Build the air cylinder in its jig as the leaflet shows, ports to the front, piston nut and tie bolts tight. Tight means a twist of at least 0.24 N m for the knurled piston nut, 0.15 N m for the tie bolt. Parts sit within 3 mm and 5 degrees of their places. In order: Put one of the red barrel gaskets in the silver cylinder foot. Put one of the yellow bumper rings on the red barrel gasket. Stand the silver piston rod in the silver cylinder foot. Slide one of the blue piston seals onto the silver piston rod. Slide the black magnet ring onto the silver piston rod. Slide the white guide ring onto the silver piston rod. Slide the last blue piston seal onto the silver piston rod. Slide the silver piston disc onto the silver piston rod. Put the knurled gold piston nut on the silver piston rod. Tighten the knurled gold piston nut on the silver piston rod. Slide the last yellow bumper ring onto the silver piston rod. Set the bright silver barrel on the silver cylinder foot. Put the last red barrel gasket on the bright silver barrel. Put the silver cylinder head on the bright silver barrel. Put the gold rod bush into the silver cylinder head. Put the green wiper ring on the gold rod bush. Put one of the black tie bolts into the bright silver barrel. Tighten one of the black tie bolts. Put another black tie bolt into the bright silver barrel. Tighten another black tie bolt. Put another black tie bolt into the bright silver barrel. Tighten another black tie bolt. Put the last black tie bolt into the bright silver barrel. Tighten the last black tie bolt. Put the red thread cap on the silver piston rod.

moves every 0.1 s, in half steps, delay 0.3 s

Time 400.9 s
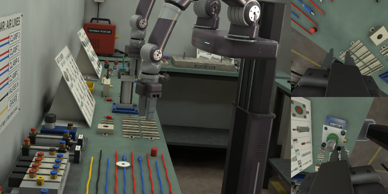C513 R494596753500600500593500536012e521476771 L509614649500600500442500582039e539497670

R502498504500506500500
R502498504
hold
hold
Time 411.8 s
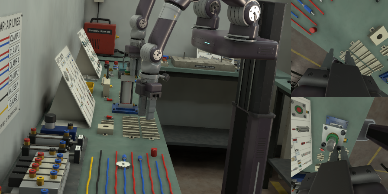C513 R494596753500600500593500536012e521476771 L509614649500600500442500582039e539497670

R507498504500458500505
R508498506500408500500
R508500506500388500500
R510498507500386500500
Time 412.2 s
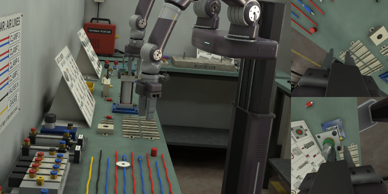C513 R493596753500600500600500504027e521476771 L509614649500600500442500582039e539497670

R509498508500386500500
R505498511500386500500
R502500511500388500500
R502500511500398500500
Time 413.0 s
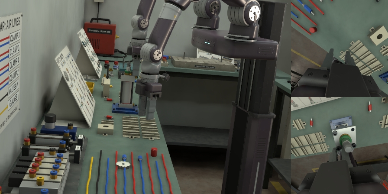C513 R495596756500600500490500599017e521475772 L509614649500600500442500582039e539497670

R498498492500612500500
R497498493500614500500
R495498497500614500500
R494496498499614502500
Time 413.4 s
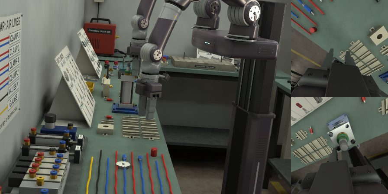C513 R495596755500600500532500595016e521475771 L509614649500600500442500582039e539497670

R494496501499610502500
R493496503499600502500
R496496502499564502500
R499496502500526500500
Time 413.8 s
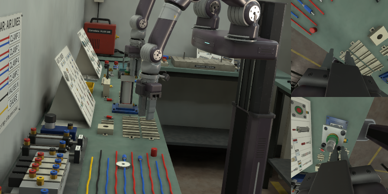C513 R494596753500600500597500526012e521476771 L509614649500600500442500582039e539497670

hold
hold
R505496503502450501514
R509496504502402501506
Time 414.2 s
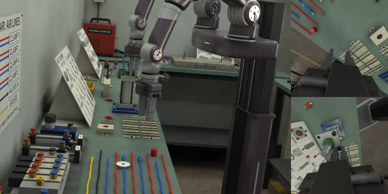C513 R493596753500600500600500496012e521476771 L509614649500600500442500582039e539497670

R511498505500388500500
R509500508500386500500
R508500510500386500500
R507498512500386500500
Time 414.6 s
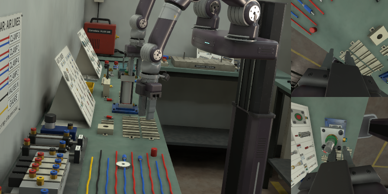C513 R494596753500600500585500552018e521476771 L509614649500600500442500582039e539497670

R505498511500388500500
R505500511500398500500
R502500508500436500500
R501498503501484498482
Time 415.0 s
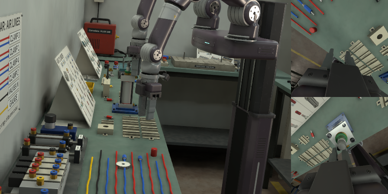C513 R495596755499600500514500599018e521475772 L509614649500600500442500582039e539497670

R501498498501544498500
R502498494500592500500
R501498496499612502500
R498498496499614502500
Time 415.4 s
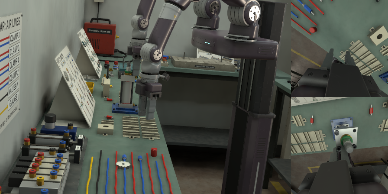C513 R495596755500600500500500600012e521475772 L509614649500600500442500582039e539497670

R495498497500614500500
R494498498500614500500
R493498500499612502500
R494498501499602502500
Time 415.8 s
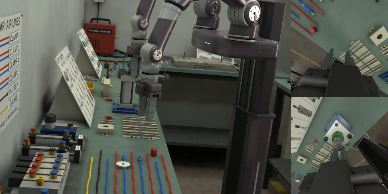C513 R494596754500600501577500564012e521476771 L509614649500600500442500582039e539497670

R496498502499564502500
R499498504499518502514
R504498505499458502505
R508498506500408500500
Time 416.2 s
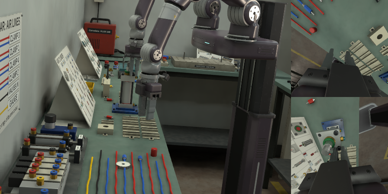C513 R493596753500600500600500499012e521476771 L509614649500600500442500582039e539497670

R511498505502388501500
R510498507502384501500
R508498510500386500500
R505498511500386500500
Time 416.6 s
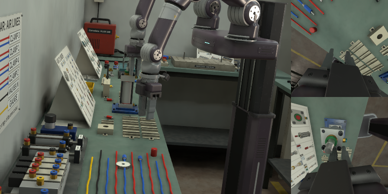C513 R494596754500600500585500552017e521476771 L509614649500600500442500582039e539497670

R505498511500388500500
R503498509500398500500
R501498506500436500500
R501498503501484498483
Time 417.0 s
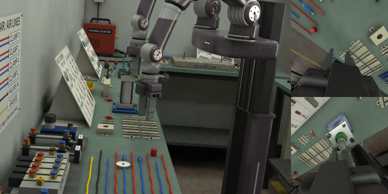C513 R495596755499600500524500597017e521475771 L509614649500600500442500582039e539497670

R501498498500544500500
R501500496500592500500
R499500494500612500500
R498500496500614500500
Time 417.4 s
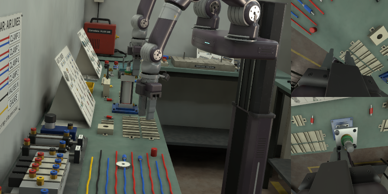C513 R495595756500600500492500600011e521475772 L509614649500600500442500582039e539497670

R495500497499614502500
R495500497499614502500
R494500498499612502500
R494500501499602502500
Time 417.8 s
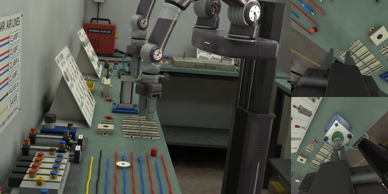C513 R494595754500600501577500564011e521476771 L509614649500600500442500582039e539497670

R496500502499564502500
R501500503499526502500
hold
hold
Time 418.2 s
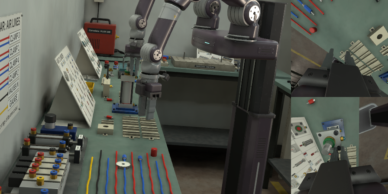C513 R493595753500600500600500499011e521476771 L509614649500600500442500582039e539497670

R505500503500450500514
R509500504501402498507
R511500505500386500500
R509498508500386500500
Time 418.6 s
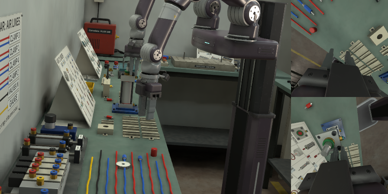C513 R493595753499600500600501502013e521476771 L509614649500600500442500582039e539497670

R508498510500386500500
R505498511500386500500
R502498511500388500500
R502498511500398500500
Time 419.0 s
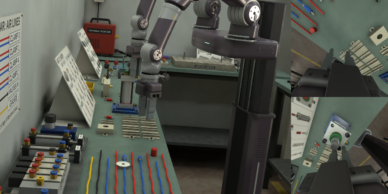C513 R495596754500600500554500584018e521476771 L509614649500600500442500582039e539497670

R502498508500436500500
R502498504500484500482
R502498497500542500500
R500498493500592500500
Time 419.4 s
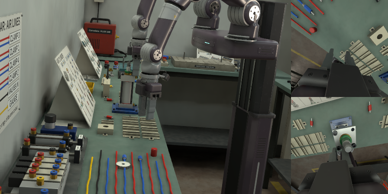C513 R495596756500600500487500599018e521475772 L509614649500600500442500582039e539497670

R500498493500612500500
R499498494500614500500
R496498495498614499500
R494498498498614499500
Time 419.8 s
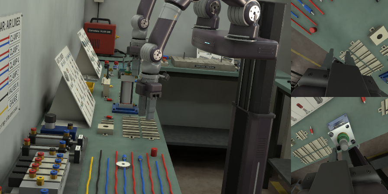C513 R495595755500600500542500591018e521475771 L509614649500600500442500582039e539497670

R493498500499612502500
R493500500501600503500
R496500502499564502500
R499500502499518502515
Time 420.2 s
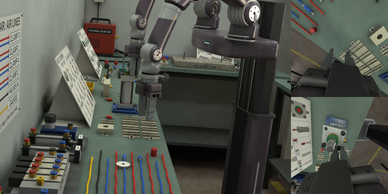C513 R493595753500600500597500525011e521476771 L509614649500600500442500582039e539497670

R505500503500458500507
R509500504500408500500
R511498505500388500500
R509498508500384500500
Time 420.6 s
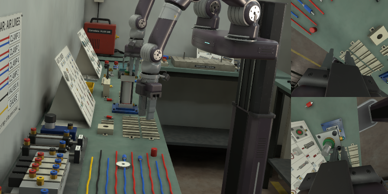C513 R493596753500600500599500512026e521476771 L509614649500600500442500582039e539497670

R508498510500386500500
R507498512500386500500
R504498512500388500500
R502498511500398500500
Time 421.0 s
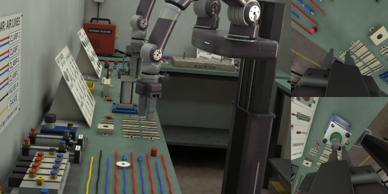C513 R495596754500600500555500584018e521476771 L509614649500600500442500582039e539497670

R503498507500436500500
R503500502500484500482
R501500498500542500500
R499500494500592500500
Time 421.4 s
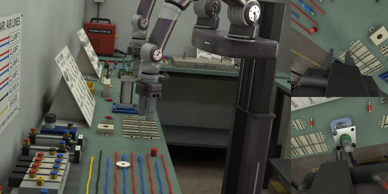C513 R495595756500600500490500599018e521475772 L509614649500600500442500582039e539497670

R497500493500612500500
R496500495500616500500
R495498497499616502500
R492498497499616502500
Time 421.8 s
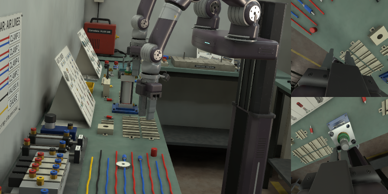C513 R495596754500600500541500591012e521476771 L509614649500600500442500582039e539497670

R491498499499612502500
R492500502499602502500
R495498504499566502500
R498498503499526502500
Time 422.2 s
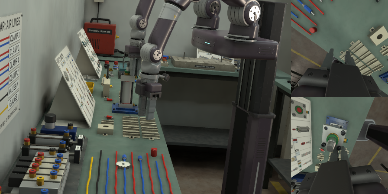C513 R494596753500600500596500526012e521476770 L509614649500600500442500582039e539497670

hold
hold
R504498505502454501514
R507498507502408501505
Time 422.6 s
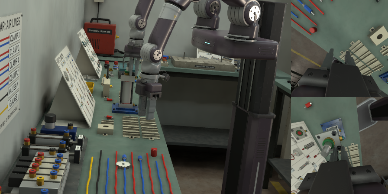C513 R493596753500600500600500496012e520476771 L509614649500600500442500582039e539497670

R508498510500392500500
R508500510500392500500
R506500509500394500500
R504500508500396500500
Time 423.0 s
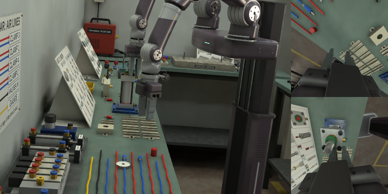C513 R494596754500600500592500540017e521476771 L509614649500600500442500582039e539497670

R503498507500408500500
R503498507500426500500
R501500506500456500500
R501500503500488500483
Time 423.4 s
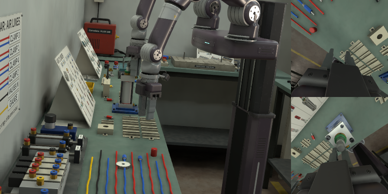C513 R494596755500600500527500596017e521476772 L509614649500600500442500582039e539497670

R503498499500526500500
R503498499500552500500
R503498502500540500500
R503498502
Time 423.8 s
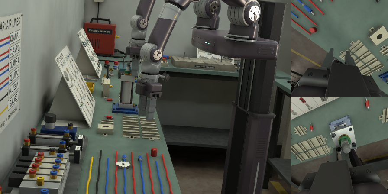C513 R494596755500600500516500599012e521476772 L509614649500600500442500582039e539497670

hold
hold
hold
hold
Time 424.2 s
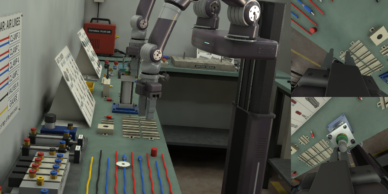C513 R494596755499600500533500594012e521476771 L509614649500600500442500582039e539497670

R502496501500540500500
R503496499501572498500
R502496501501550498500
hold
R503496502500504500500
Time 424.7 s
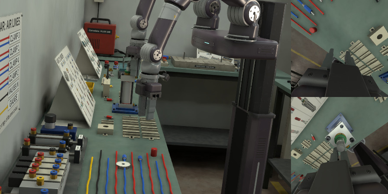C513 R494596755500600500552500586012e521476771 L509614649500600500442500582039e539497670

hold
hold
R502496501500538500500
R500496500499570502500
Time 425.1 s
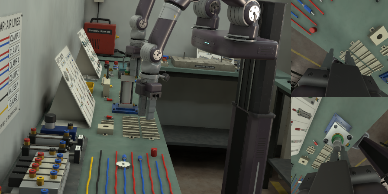C513 R494596755500600500564500577012e521476771 L509614649500600500442500582039e539497670

R500496500499550502500
R502496501500518500500
hold
hold
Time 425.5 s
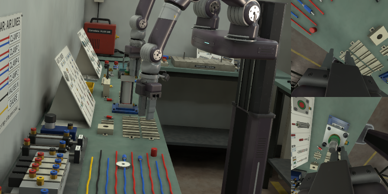C513 R494596754500600500584500554012e521476771 L509614649500600500442500582039e539497670

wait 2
R501496503500538500500
R499496502500570500500
R499496502500550500500
hold
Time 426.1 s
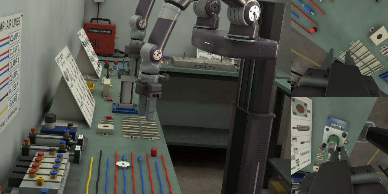C513 R493596754500600500592500540012e521476771 L509614649500600500442500582039e539497670

R502496501499502502500
hold
hold
R502496501500500500500
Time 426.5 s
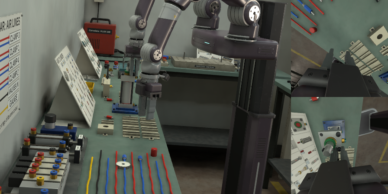C513 R493596754500600500598500518012e520476771 L509614649500600500442500582039e539497670

hold
R503496502500474500514
R507496504500426500506
R508498506500396500500
R507498507500388500500
R504498508500388500500
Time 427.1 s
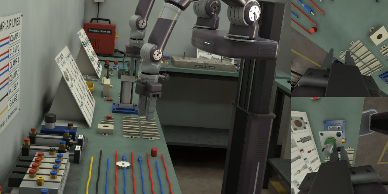C513 R493596754500600500597500526023e521476771 L509614649500600500442500582039e539497670

R504498508500390500500
R503500507500414500500
R502500504500456500500
R502500501501504498482
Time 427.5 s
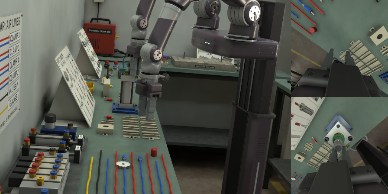C513 R494596755499600500536500593018e521475772 L509614649500600500442500582039e539497670

R501498498500544500500
R501498498500550500500
R502498501500526500500
hold
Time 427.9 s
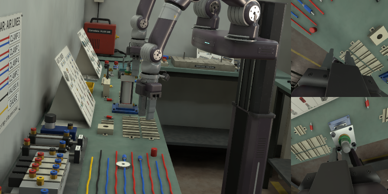C513 R494596755500600500516500599012e521476771 L509614649500600500442500582039e539497670

hold
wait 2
R502498501500540500500
R500498500500572500500
R500498500500550500500
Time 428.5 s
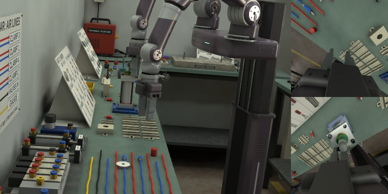C513 R494596755500600500533500594012e521476771 L509614649500600500442500582039e539497670

hold
R501498503499502502500
hold
hold
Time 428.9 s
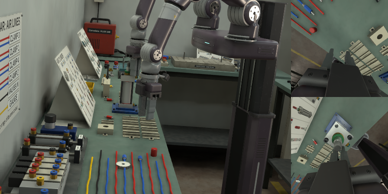C513 R494596754500600500563500577012e521476771 L509614649500600500442500582039e539497670

R499498502500538500500
R497498501500572500500
R499498502500552500500
hold
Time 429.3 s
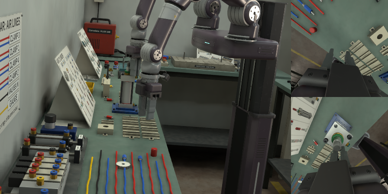C513 R494596754500600500564500577012e521476771 L509614649500600500442500582039e539497670

hold
hold
R499498502499538502500
R499498502499572502500
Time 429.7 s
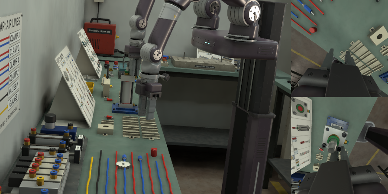C513 R494596754500600500586500551012e521476771 L509614649500600500442500582039e539497670

R499498502500550500500
R502498501500516500500
hold
hold
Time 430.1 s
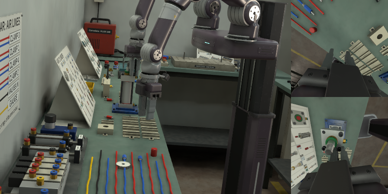C513 R493596754500600500598500521012e520476771 L509614649500600500442500582039e539497670

R505498503500452500515
R507496504500402500505
R508496506500388500500
R507498507500386500500
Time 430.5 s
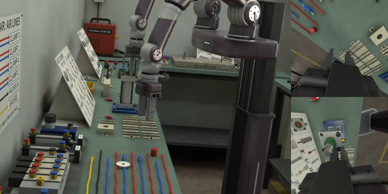C513 R493596754500600500597500524012e521476771 L509614649500600500442500582039e539497670

R504500508500388500500
R502500508500400500500
R501498506500436500500
R503498502500482500483
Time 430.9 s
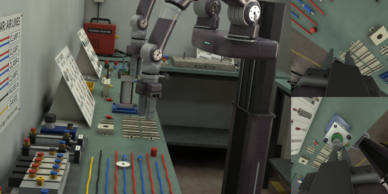C513 R494596755499600500545500589017e521476771 L509614649500600500442500582039e539497670

R503498499500542500500
R499498497500592500500
R500500500498614499500
R499500502498616499500
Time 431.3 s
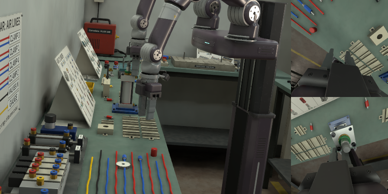C513 R495596756499600500509500600016e521475772 L509614649500600500442500582039e539497670

R499500502500614500500
R499500502500604500500
R499500502500566500500
R502500501500518500514
